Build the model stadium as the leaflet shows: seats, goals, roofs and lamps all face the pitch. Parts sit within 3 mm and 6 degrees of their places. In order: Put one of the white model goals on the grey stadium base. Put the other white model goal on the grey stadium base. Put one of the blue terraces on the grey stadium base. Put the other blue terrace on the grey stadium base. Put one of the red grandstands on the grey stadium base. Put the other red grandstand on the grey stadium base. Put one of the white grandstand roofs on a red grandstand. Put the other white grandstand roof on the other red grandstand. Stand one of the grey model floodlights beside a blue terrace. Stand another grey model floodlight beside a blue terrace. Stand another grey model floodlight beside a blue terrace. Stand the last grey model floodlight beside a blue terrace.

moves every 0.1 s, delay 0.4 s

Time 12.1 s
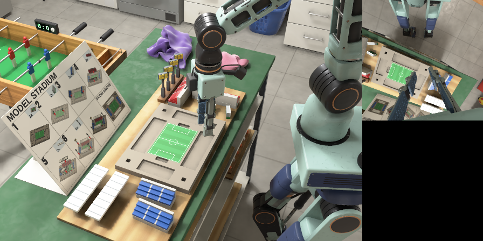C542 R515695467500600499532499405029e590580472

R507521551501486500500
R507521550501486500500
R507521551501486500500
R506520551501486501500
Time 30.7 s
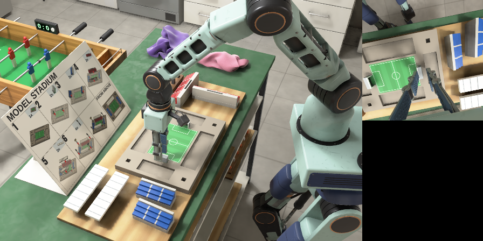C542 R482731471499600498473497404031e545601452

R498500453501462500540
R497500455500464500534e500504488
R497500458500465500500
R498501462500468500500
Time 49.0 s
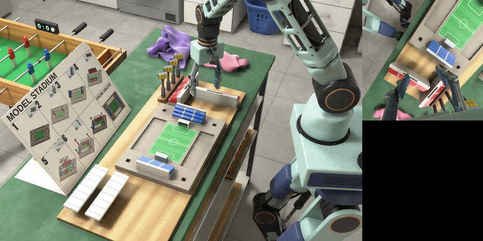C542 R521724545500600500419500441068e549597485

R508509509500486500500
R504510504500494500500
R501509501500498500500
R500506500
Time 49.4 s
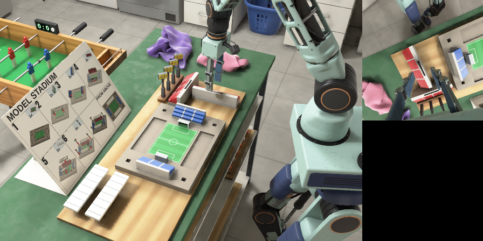C542 R528725553500600500455500411053e552596494

R500503500
hold
hold
hold
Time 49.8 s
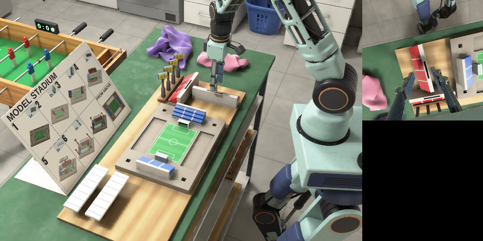C542 R530729555500600500464499407053e551598496

R499504500
R499509500501501500500
R499515501
R500517500
R500515501
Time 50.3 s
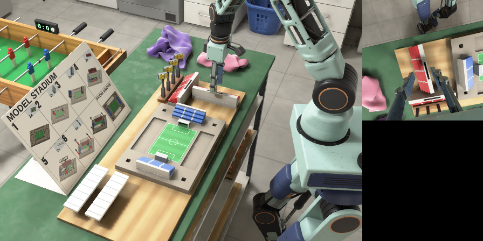C542 R530730555500600500464500407053e551598497

R500510500
R500504500
R500501499500500500480
hold
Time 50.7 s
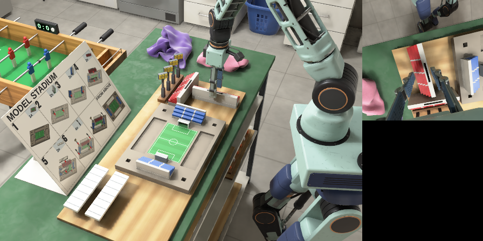C542 R529736555500600500463500407053e548601500

hold
hold
hold
hold
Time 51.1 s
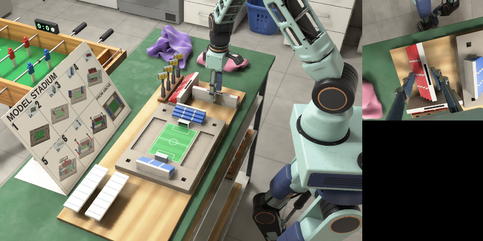C542 R529738555500600500463500407048e548602500

R500499500
R500494500500500500490
R500486500
R499474498500502500500
R495465495499505500500
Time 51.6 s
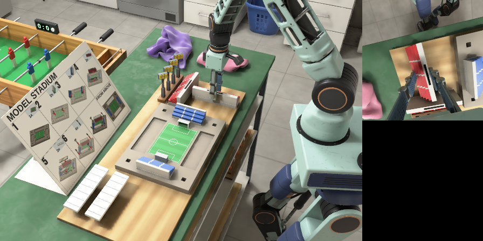C542 R529738555500600500463500407040e548602500

R486461488499511500500
R477464481499517499500
R469476473499524498500e493498470
R464490469499528498500
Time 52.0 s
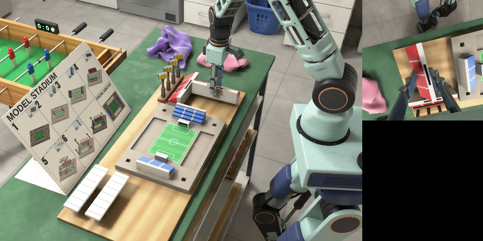C542 R529727554499600500460500408040e552597495

R460499467499530498500
R459502467500531498500
R459504466500531498500
R460504466500530499500
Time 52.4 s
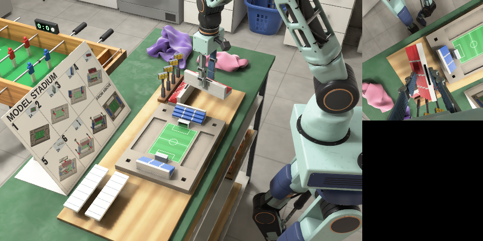C542 R516717543501600499432500427040e551595482

R461503467500530499500
R461502468500530499500
R461503468500530498500e480522477
R462505469500530498500e480524478
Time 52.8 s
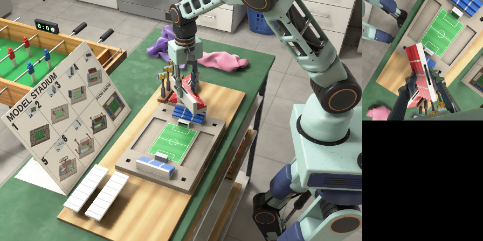C542 R498718528504600498406503466040e542601471

R465509471500527499500e482523482
R469513475500524499500
R477517481500518499500
R484520488500512500500
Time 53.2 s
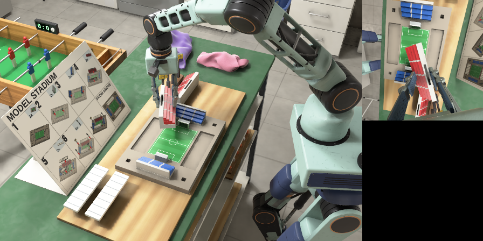C542 R481719514506600496401506511040e533611461

R492517493500506501500
R498513498
R500507500
R500503501500500500500
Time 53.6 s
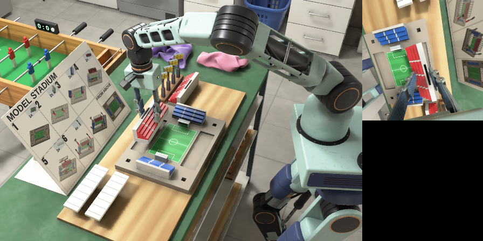C542 R470727505507600495408508538040e526620456

hold
hold
hold
R500500500
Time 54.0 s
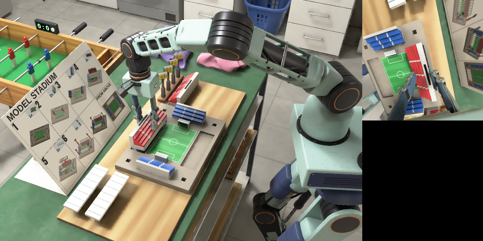C542 R470731504506600495408508539040e525622456

R500502500
R500504500500501499500
R500506501
R499505502501500500500
R498502503501500502500
R499500502501500503500
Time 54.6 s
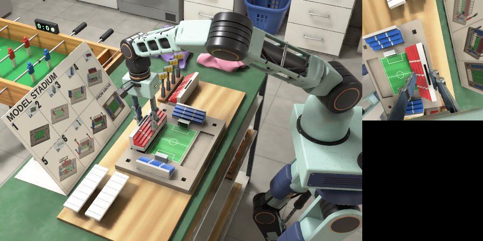C542 R470731504507600495409508540040e525623457

R501501502502500503500
R501502501503500503500
R501502500504500503500
R501503500503500502500
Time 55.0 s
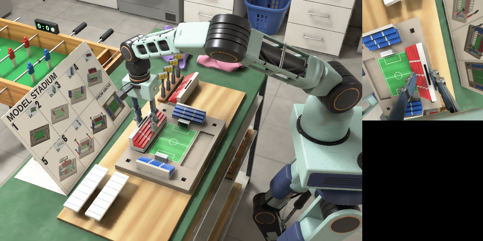C542 R469733505505600496409506540040e525623457

R500503500
hold
R500501500
hold
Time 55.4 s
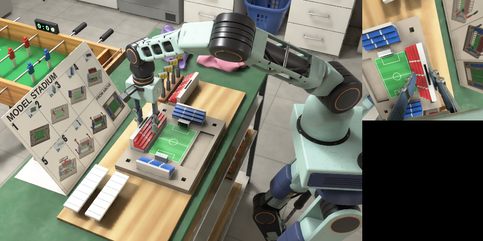C542 R470734505500600500408500540040e526621453

hold
hold
R500500500500500500514
R500500500500500500511
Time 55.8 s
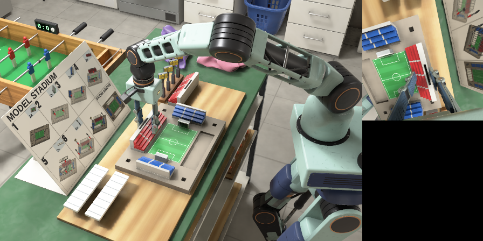C542 R470735505501600500408500540040e526622453

hold
hold
R500497500
R500491500
R500480500
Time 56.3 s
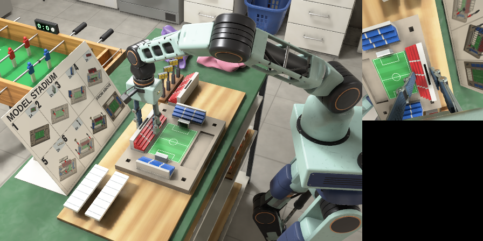C542 R470735505501600500408500540051e526622454

R501467501
R504460507e513484499
R510460516
R516467527500500500483
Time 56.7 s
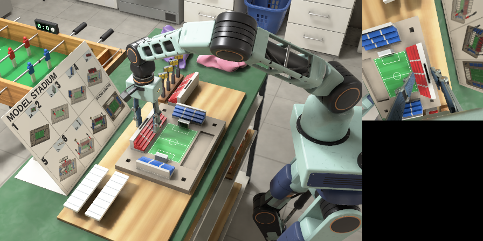C542 R470730505500600500408500540051e528619453

R521478537
R524489544
R525496545
R526499545500501499500
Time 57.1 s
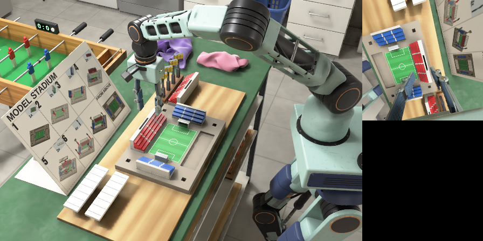C542 R474714512500600501408500540051e534612455

R527500545
R527501544e498500523
R528500544e499501523
R526503541e499502524
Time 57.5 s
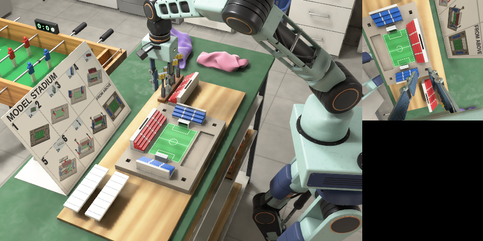C542 R485711531500600500409500541034e534609466

R524507540501500500500e498505525
R519514535e496508524
R514522526e494512521
R509528518e492513516
